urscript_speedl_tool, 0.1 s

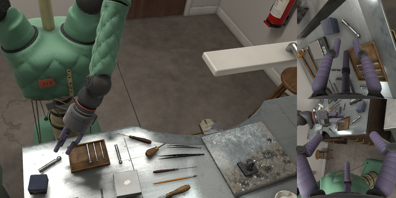R -445 643 611, 75 49 -44, -62 29 -73, 102. L -184 790 488, -43 81 -40, -32 28 91, 31. Camera 873, 8 74 67, 99 -11 0

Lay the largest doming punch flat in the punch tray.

speedl(in_tool([0.000, 0.000, 0.000, 0.00, 0.00, 0.00]), a=5) # right
rq_move(0) # right
speedl(in_tool([0.000, 0.000, 0.000, 0.00, 0.00, 0.00]), a=5) # left
rq_move(177) # left
